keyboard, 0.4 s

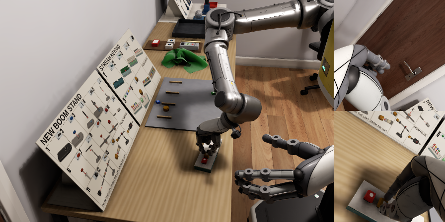R 117 747 801, 0 100 0, -92 0 40, 0, tips 17 39 134, 17 63 136, 7 48 74, -11 44 66. L 155 406 420, -79 20 58, 57 -10 82, 104, tips 9 10 133, 25 -112 135, 6 -113 135, -11 -113 131. Base. Camera 794, -2 58 82, 100 3 0

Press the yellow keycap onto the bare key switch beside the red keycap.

R> a11 r29 w22 k5 e3 j2 z5 thumb -1 -10 2 index -1 8 1 middle 0 0 2 ring 0 -1 3
